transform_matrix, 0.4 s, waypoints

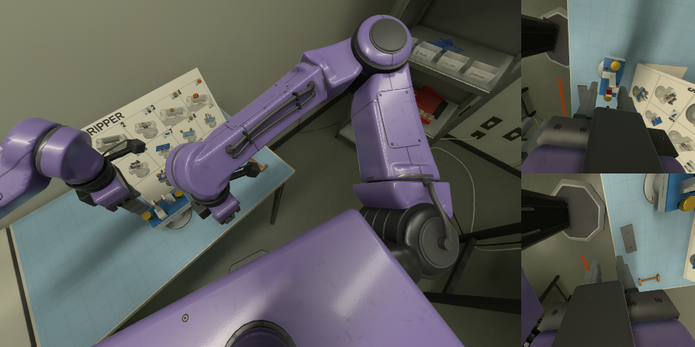R 279 -10 188, 0 0 -100, 96 27 0, 30. L 391 174 205, -1 0 -100, 96 29 -1, 38. Camera 111 -29 628, 45 -22 -87, -44 -90 0
right matrix: -0.273 0.962 0.000 0.279 0.962 0.273 0.001 -0.010 0.001 0.000 -1.000 0.188; gripper: 0.030
left matrix: -0.288 0.958 -0.008 0.391 0.958 0.288 0.002 0.174 0.004 -0.008 -1.000 0.205; gripper: 0.038

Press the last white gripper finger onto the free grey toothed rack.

right matrix: -0.279 0.960 0.001 0.278 0.960 0.279 0.000 -0.010 0.000 0.001 -1.000 0.188
left matrix: -0.288 0.958 -0.001 0.421 0.958 0.288 -0.004 0.131 -0.003 -0.002 -1.000 0.160
